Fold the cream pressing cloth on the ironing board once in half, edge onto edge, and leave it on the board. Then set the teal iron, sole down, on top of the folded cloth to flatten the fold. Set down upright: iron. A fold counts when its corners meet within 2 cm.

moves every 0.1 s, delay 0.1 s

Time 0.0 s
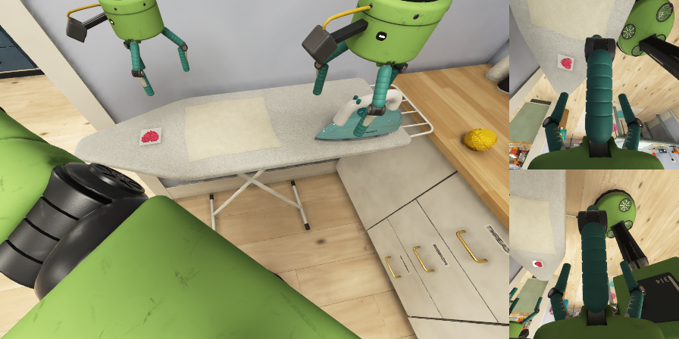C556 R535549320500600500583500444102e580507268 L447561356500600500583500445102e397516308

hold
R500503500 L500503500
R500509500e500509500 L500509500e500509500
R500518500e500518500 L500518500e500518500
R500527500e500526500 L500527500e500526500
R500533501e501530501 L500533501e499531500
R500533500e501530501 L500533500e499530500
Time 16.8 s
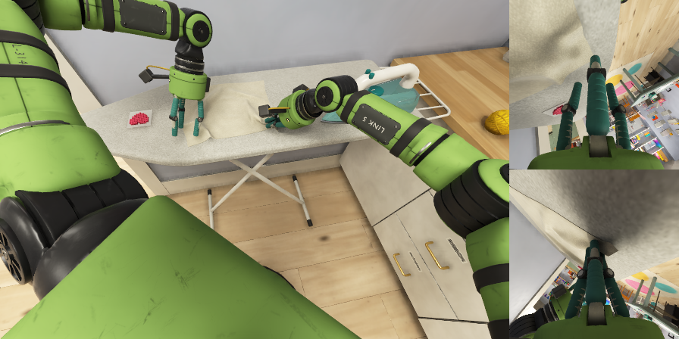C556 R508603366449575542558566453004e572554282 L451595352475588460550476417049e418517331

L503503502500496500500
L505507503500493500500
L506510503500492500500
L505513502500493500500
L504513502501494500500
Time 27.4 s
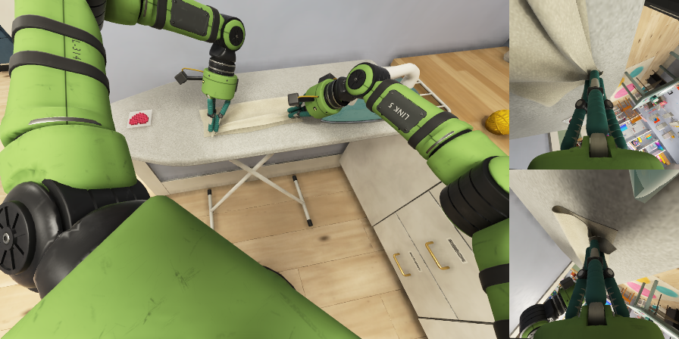C556 R525601374449575543558566453004e570553282 L468601359476589461549476416004e437518339

hold
hold
hold
hold
R501501500500501499500 L499501501
R501502500500502499510 L498502502500500500511
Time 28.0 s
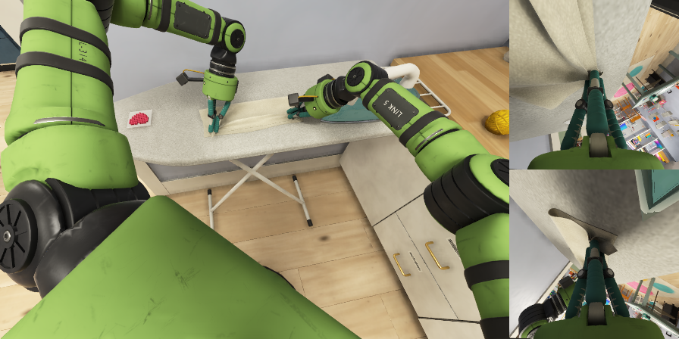C556 R525602375449575541559566453004e569553283 L468602360475588460550476417004e438519340

R502501502500504500500 L496501503
R503499504500505500517 L494500503500500500523
R503499505500505500500 L492499503
R504499507499505499515 L490499503500500500518
R504499508500504500500 L489499503
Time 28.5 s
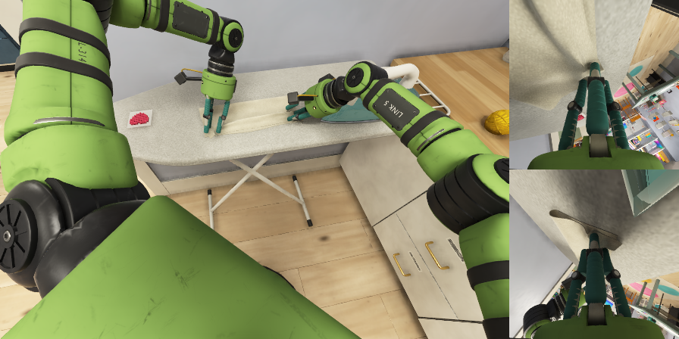C556 R526601376451575544556566450029e569553283 L466602361475588460550476417033e436519340

R503499508499503500500 L490499503
R502499506500502500500 L493499502
R500497504 L496497501
R500492502 L499493500
R500486500 L500486500
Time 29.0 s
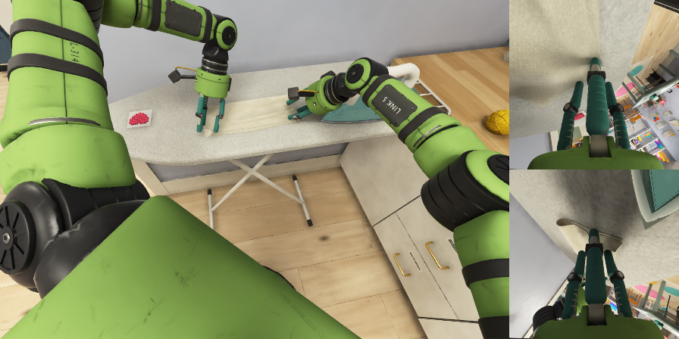C556 R527601378453576546554566448038e567552284 L463601361475588460550476417043e434519338

R498476499 L502476500
R497469499 L504468501
R494465499 L506465501
R494467499 L506467501
R495477499 L504477501
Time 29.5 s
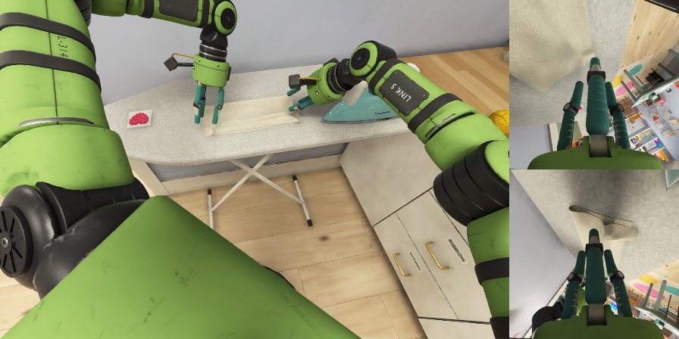C556 R526590378453575546554566448038e568545284 L464590361475588460550476417043e433514336

hold
R499496500
hold
hold
L500500500
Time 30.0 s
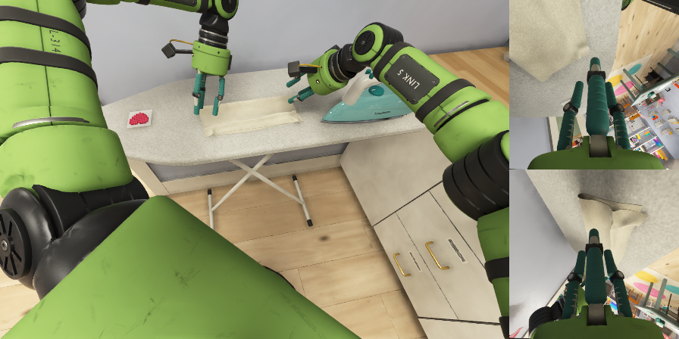C556 R525585378453576546554566448038e568544284 L465586361475588460550476417043e434513336

R499504497500500500491
R497511493
R495520490500500500485
R495528489
R496531491
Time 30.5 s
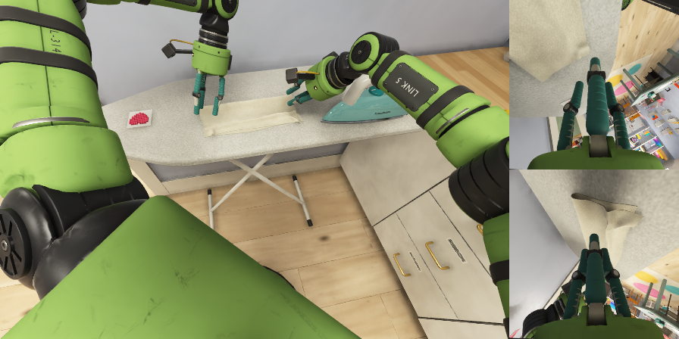C556 R524590375453575546554566448023e572546282 L465586362475588460550476417043e434513336

R497531493
R498525496
R498519498
R499513499
R500509499
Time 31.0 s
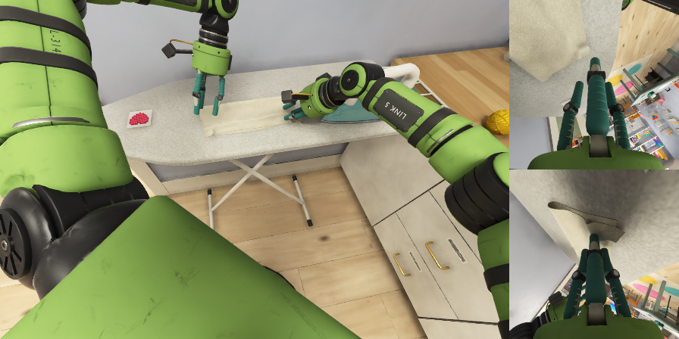C556 R523600373453575546554566448023e573551282 L465586362475588460550476417043e434513336

R500506499
hold
R501501501500500500509
R501500503
R502500504499500500515
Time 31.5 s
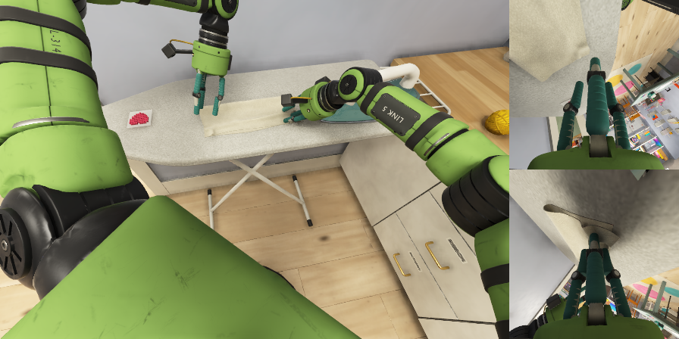C556 R523601374453575546554566448031e573552282 L465586362475588460550476417043e434513336

R502500505
R502500506500500500510
R502500507
R502500505500500499500
R502499504
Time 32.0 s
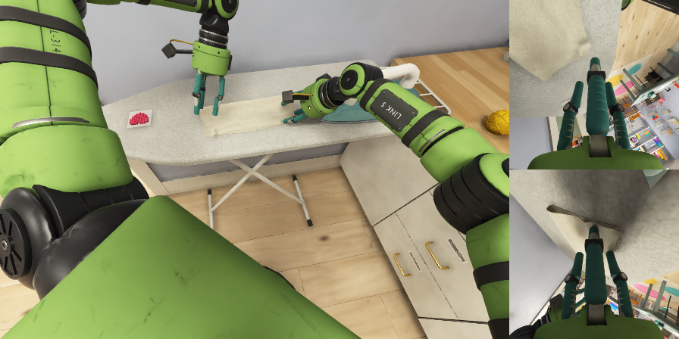C556 R524601376453575546554566448048e570552283 L465586362475588460550476417043e434513336

R501495503
R501489502500500500500
R501479498
R503469493
R505465488
